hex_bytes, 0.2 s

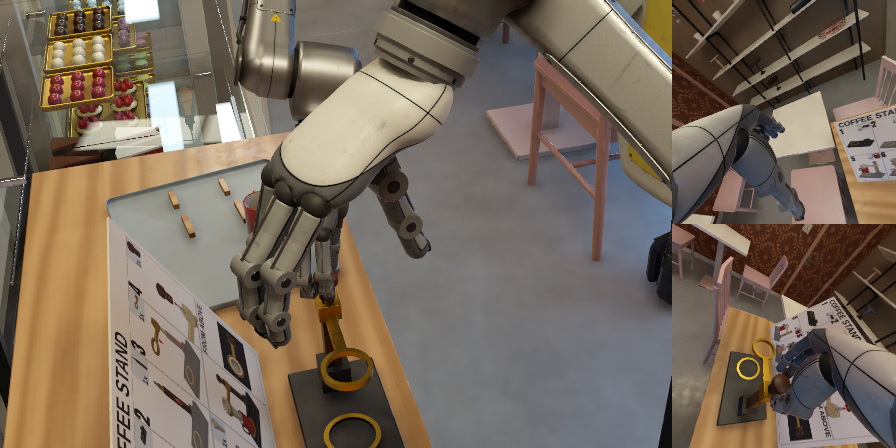R -58 703 883, 0 100 0, -27 0 -96, 35, tips 14 25 134, 26 76 135, 7 76 135, -11 44 71. L -25 393 497, 0 100 0, 83 0 56, 104, tips 9 10 133, 25 -112 135, 7 -113 135, -11 -113 131. Base. Camera 899, -4 58 81, 100 7 0

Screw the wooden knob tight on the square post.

800800800800800800BE580080D8008007F38008007F3800800800800800800800800800800000800800800800800800800800800800800800800800800
